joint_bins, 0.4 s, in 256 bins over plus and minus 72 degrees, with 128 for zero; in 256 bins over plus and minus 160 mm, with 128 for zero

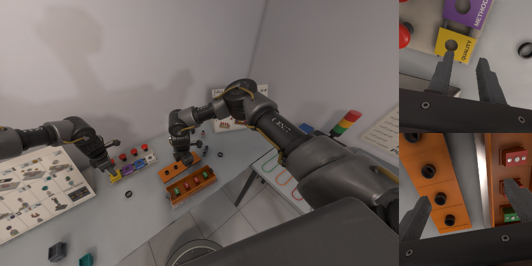R joints 89 5 -116 85 -64 1 62, 516 -60 845, 0 0 -100, -95 -32 0, 96. L joints 93 26 -126 76 -57 10 -105, 593 297 844, 0 0 -100, -92 -40 0, 31. Torso joints 765. Base. Camera 128 -21 1463, 67 -21 -71, -29 -96 0

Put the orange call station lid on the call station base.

128 127 128 127 128 128 127 223 125 128 126 120 131 131 116 72 128 128 128 128
